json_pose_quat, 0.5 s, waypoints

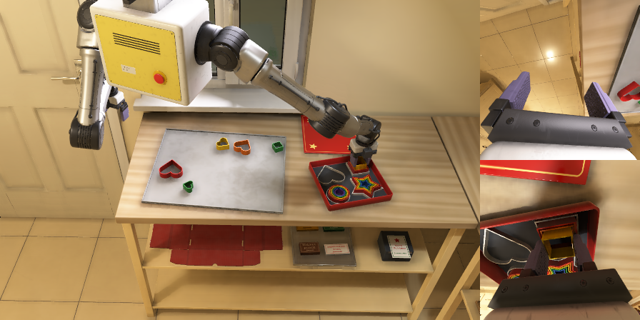R 341 -655 51, 0 0 -100, 59 -80 0, 43. L 111 324 148, 0 0 -100, 0 -100 0, 94. Base. Camera -1067 -747 1319, 66 29 -69, 40 -92 0
{"right": {"position": [0.341, -0.655, 0.051], "rotation": [0.001, 0.950, 0.313, 0.002], "gripper": 0.043}, "left": {"position": [0.111, 0.324, 0.148], "rotation": [0.000, -1.000, 0.000, 0.000], "gripper": 0.094}, "base": [0.000, 0.000, 0.000]}

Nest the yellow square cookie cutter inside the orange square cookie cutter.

{"right": {"position": [0.341, -0.653, 0.041], "gripper": 0.040}}
